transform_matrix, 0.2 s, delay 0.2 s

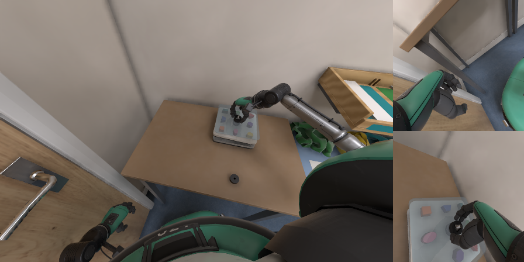R 477 -349 902, 1 -3 -100, 96 26 0, 35, tips 15 21 125, 24 70 125, 7 73 126, -10 43 56, -22 41 51. L 245 238 644, 0 1 -100, -88 47 1, 40, tips 15 -19 125, 21 -74 125, 4 -74 125, -12 -75 122, -27 -77 109. Base. Camera 105 -22 1352, 60 -19 -78, -28 -96 2
right matrix: -0.265 0.964 0.006 0.477 0.964 0.265 -0.033 -0.349 -0.034 -0.003 -0.999 0.902; gripper: 0.035; thumb: 0.015 0.021 0.125; index: 0.024 0.070 0.125; middle: 0.007 0.073 0.126; ring: -0.010 0.043 0.056; little: -0.022 0.041 0.051
left matrix: -0.473 -0.881 -0.003 0.245 -0.881 0.473 0.009 0.238 -0.007 0.007 -1.000 0.644; gripper: 0.040; thumb: 0.015 -0.019 0.125; index: 0.021 -0.074 0.125; middle: 0.004 -0.074 0.125; ring: -0.012 -0.075 0.122; little: -0.027 -0.077 0.109
base: 0.000 0.000 0.000

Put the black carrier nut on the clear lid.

right matrix: -0.273 0.962 0.006 0.476 0.961 0.273 -0.033 -0.348 -0.034 -0.003 -0.999 0.927; gripper: 0.052; thumb: 0.015 0.013 0.125; index: 0.023 0.081 0.125; middle: 0.007 0.080 0.125; ring: -0.010 0.041 0.065; little: -0.021 0.039 0.056
left thumb: 0.015 -0.019 0.124; index: 0.021 -0.075 0.125; middle: 0.004 -0.075 0.125
